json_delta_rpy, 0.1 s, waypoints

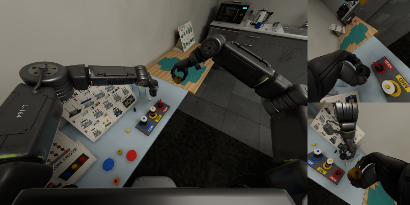R 573 -129 321, 0 0 -100, 57 82 0, 31, tips 12 17 104, 21 60 105, 5 60 105, -8 36 47, -18 35 43. L 591 1 201, -1 1 -100, -88 47 1, 31, tips 13 -16 104, 20 -60 105, 6 -59 105, -9 -36 47, -18 -35 43. Base. Head 0 50. Camera 133 -1 651, 64 0 -77, 0 -100 0

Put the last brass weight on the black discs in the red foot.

{"right": {"position": {"x": 0.5, "y": 0.2, "z": 1.4}, "grip": 0.20, "thumb": {"thumb_x": 1.1, "thumb_y": 14.9, "thumb_z": -3.1}, "index": {"index_x": -1.9, "index_y": -7.6, "index_z": -2.0}, "middle": {"middle_x": 0.7, "middle_y": -6.1, "middle_z": -2.0}, "ring": {"ring_x": -0.1, "ring_y": 0.1, "ring_z": -0.2}, "little": {"little_x": 0.5, "little_y": -0.8, "little_z": 0.6}}, "left": {"position": {"x": 30.0, "y": -50.0, "z": -64.0}, "rotation": {"roll": 0.0, "pitch": -0.3, "yaw": -6.4}, "grip": 0.20, "thumb": {"thumb_x": 1.1, "thumb_y": -15.7, "thumb_z": -3.7}, "index": {"index_x": -1.2, "index_y": 8.1, "index_z": -1.9}, "middle": {"middle_x": -0.7, "middle_y": 5.9, "middle_z": -2.3}, "ring": {"ring_x": -0.1, "ring_y": -0.2, "ring_z": -0.1}, "little": {"little_x": 0.6, "little_y": 0.8, "little_z": 0.6}}, "base": {"forward": 0.3, "left": -0.5, "turn_left": 0.0}, "head": {"pan": 0.2, "tilt": -0.1}}
